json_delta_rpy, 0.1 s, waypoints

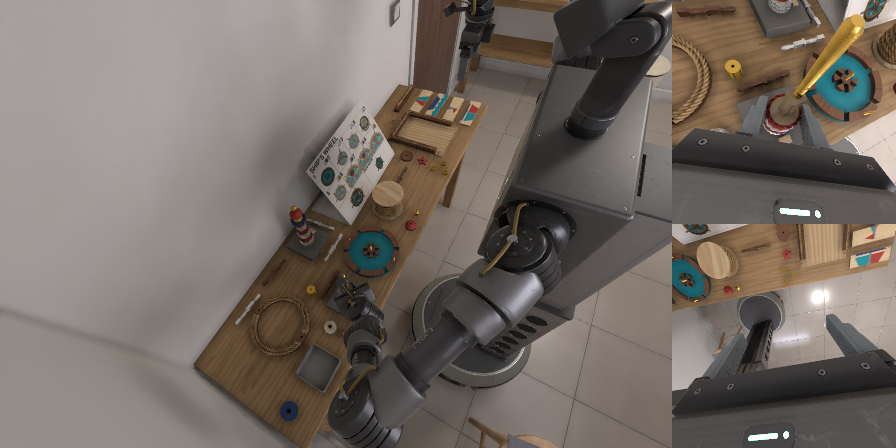R 340 -348 504, 0 0 -100, 0 -100 0, 110. L 441 310 116, 56 -41 -72, -59 -81 0, 43. Base. Camera 166 597 1118, 36 -41 -84, -87 -48 -14

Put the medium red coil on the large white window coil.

{"right": {"position": {"x": -0.1, "y": 0.0, "z": 0.2}, "rotation": {"roll": -0.1, "pitch": 0.0, "yaw": 0.0}}, "left": {"position": {"x": 0.2, "y": 0.0, "z": -0.2}, "rotation": {"roll": 0.1, "pitch": 0.1, "yaw": -0.5}, "grip": 0.53}}
